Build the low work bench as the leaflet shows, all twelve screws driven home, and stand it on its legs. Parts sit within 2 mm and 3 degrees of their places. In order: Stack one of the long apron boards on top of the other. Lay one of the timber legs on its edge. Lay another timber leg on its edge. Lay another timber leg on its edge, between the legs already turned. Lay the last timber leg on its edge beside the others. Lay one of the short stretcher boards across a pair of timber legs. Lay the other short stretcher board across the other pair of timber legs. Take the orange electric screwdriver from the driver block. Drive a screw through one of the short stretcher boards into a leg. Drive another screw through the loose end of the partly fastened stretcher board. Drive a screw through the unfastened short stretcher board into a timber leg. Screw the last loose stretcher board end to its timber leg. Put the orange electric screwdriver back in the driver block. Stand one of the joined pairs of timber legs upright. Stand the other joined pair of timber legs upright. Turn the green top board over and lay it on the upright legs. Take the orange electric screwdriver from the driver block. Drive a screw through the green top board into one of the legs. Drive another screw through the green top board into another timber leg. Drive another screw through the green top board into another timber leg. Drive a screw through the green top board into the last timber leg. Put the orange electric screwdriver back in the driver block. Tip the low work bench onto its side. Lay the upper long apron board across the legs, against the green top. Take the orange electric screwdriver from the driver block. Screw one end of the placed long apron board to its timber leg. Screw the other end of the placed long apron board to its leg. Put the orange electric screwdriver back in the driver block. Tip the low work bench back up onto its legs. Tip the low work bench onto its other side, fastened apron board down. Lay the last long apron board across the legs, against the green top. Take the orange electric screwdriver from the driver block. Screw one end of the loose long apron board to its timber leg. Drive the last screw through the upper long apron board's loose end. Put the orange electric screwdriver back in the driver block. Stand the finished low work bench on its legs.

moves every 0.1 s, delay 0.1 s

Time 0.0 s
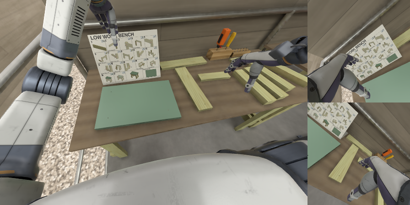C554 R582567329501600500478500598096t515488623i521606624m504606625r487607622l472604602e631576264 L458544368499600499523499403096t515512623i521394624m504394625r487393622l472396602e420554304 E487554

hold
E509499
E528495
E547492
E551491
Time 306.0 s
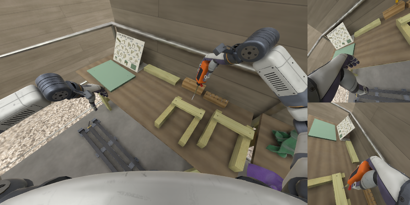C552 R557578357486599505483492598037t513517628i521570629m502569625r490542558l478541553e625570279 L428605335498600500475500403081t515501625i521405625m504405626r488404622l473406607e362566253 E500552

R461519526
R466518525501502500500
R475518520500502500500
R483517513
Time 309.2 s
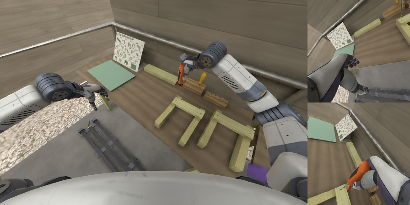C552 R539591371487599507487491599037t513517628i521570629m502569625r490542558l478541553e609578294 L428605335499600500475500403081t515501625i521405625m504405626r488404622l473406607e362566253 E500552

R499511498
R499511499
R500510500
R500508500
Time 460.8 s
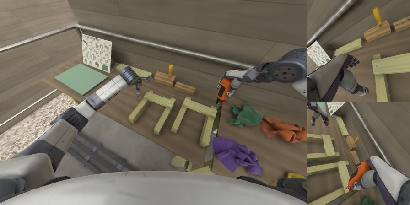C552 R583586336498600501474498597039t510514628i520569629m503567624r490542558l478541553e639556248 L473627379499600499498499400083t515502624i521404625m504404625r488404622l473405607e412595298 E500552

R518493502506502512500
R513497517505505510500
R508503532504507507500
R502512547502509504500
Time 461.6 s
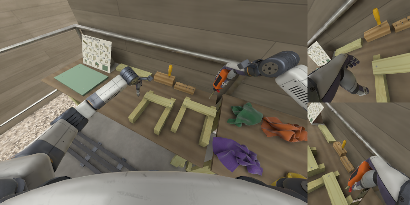C552 R588590362483598512493487599039t510514628i520569629m503567624r490542558l478541553e635566257 L473627379498600499498499400083t515502624i521404625m504404625r488404622l473405607e412595298 E500552

R498516555501511499500
R497517554501511499500
R496516554501511499500e468511544
R495515556501511499500e465506545
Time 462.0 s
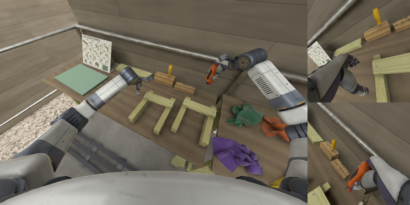C552 R588598384485598514508487599039t510514628i520569629m503567624r490542558l478541553e624577276 L473627380498600499498499400083t515502624i521404625m504404625r488404622l473405607e412595299 E500552

R495513556501511499500
R496515555501510499500
R497516551501510499500
R498517539501508499500
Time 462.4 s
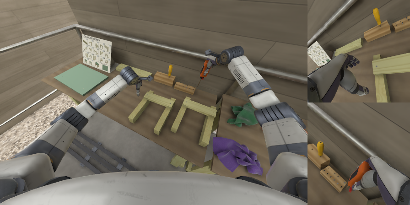C552 R586605407487598516522487597039t510514628i520569629m503567624r490542558l478541553e609578294 L473627380499600499498499400083t515502624i521404625m504404625r488404622l473405607e412595299 E500552

R498514527501506499500
R499511514
R499506505
R500502501
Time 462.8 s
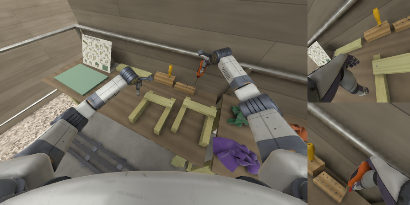C552 R586610416489598517528487595039t510514628i520569629m503567624r490542558l478541553e597577303 L473627379499600499498499400083t515502624i521404625m504404625r488404622l473405607e412595298 E500552

hold
hold
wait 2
R501502499
R502506499
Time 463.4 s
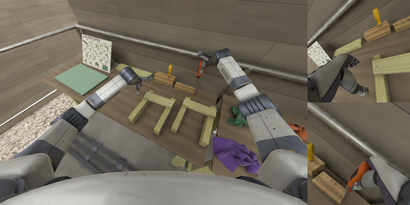C552 R586611417489598518528486595039t510514628i520569629m503567624r490542558l478541553e597578303 L473627380499600499498499400083t515502624i521404625m504404625r488404622l473405607e412595299 E500552

R503508499
R502507499
R502507499
R501507499
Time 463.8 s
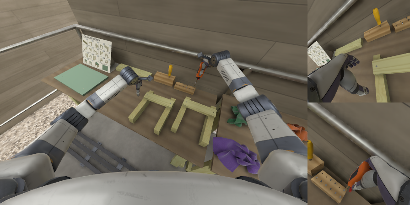C552 R586614417489598518528486595039t510514628i520569629m503567624r490542558l478541553e596579302 L473627380499600499498499400083t515502624i521404625m504404625r488404622l473405607e412595299 E500552

R501506500
R500506500
R500505499
R500506499
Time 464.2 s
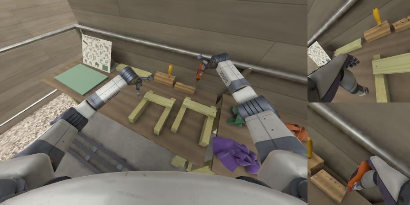C552 R587617417489598518528486595039t510514628i520569629m503567624r490542558l478541553e596580302 L473627380499600499498499400083t515502624i521404625m504404625r488404622l473405607e412595299 E500552

hold
hold
hold
hold
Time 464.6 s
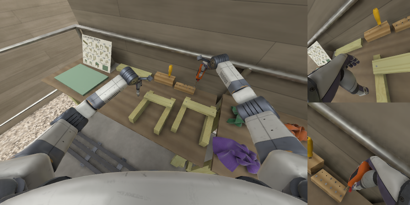C552 R587618417489598518528485595039t510514628i520569629m503567624r490542558l478541553e596580303 L473626380499600500498500400083t515502624i521404625m504404625r488404622l473405607e412595299 E500552

hold
R500503500
R500501500
R500499500
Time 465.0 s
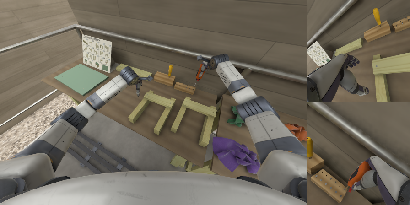C552 R587618417489598518528486595039t510514628i520569629m503567624r490542558l478541553e596580303 L473627380499600500498500400083t515502624i521404625m504404625r488404622l473405607e412595299 E500552

R500497500
R501494500
R500492499
R500489499
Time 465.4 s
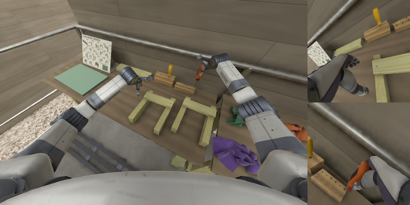C552 R587617416489598517528486595039t510514628i520569629m503567624r490542558l478541553e596580302 L473627380499600499498499400083t515502624i521404625m504404625r488404622l473405607e412595299 E500552

R499487499
R500485499
R499484499
R499484499
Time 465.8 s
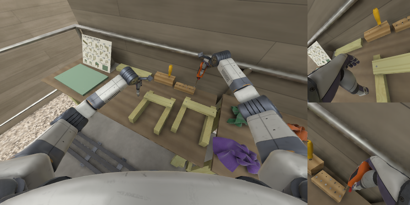C552 R587613416489598518528486595039t510514628i520569629m503567624r490542558l478541553e597579302 L473627380499600499498499400083t515502624i521404625m504404625r488404622l473405607e412595299 E500552

R499483500
R500478500e503488503
R499470500
R499468500
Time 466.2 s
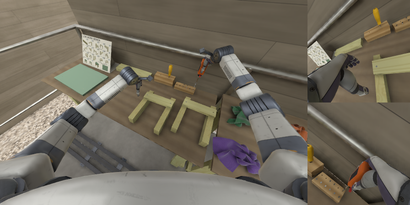C552 R587606416489598518528486595039t510514628i520569629m503567624r490542558l478541553e598576303 L473627380499600499498499400083t515502624i521404625m504404625r488404622l473405607e412595299 E500552

R499470500
R500481500
hold
hold
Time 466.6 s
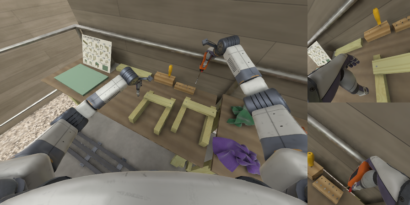C552 R586595416489598518528486595039t510514628i520569629m503567624r490542558l478541553e598571304 L473627380499600499498499400083t515502624i521404625m504404625r488404622l473405607e412595299 E500552

hold
hold
hold
R500496495
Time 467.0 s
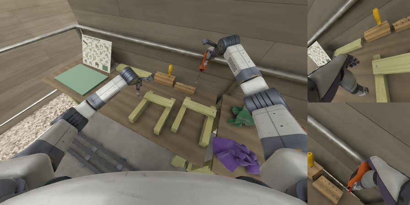C552 R586595416489598518528486595039t510514628i520569629m503567624r490542558l478541553e598571304 L473627380499600499498499400083t515502624i521404625m504404625r488404622l473405607e412595299 E500552

R500494488499501499500
R504492476
R507492465499501499500
R511492454
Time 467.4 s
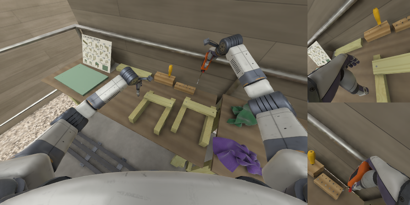C552 R587594410490598517529486595039t510514628i520569629m503567624r490542558l478541553e602573301 L473627379499600499498499400083t515502624i521404625m504404625r488404622l473405607e412595298 E500552

R511493447e540505460
R512493444
R512494443
R511493442
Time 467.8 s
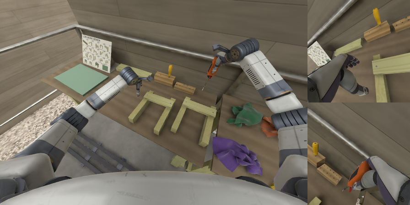C552 R592591389491598517530486594039t510514628i520569629m503567624r490542558l478541553e617575286 L473627380499600499497499400083t515502624i521404625m504404625r488404622l473405607e412595299 E500552

R510493442
R510492442
R511493442
R509494444
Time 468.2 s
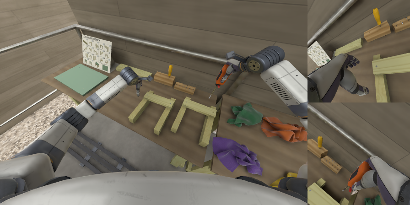C552 R596589366491598517530486594039t510514628i520569629m503567624r490542558l478541553e631572267 L473627380499600499497499400083t515502624i521404625m504404625r488404622l473405607e412595298 E500552

R508496448
R506501460
R505505473
R502507486
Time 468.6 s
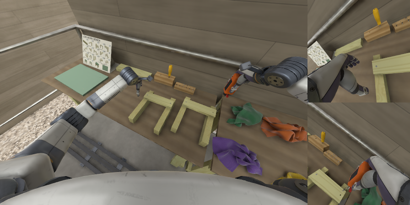C552 R599589348491598517530486595039t510514628i520569629m503567624r490542558l478541553e639556246 L473627380499600500497500400083t515502624i521404625m504404625r488404622l473405607e412595299 E500552

R501506495
R501504499
R501501500
hold
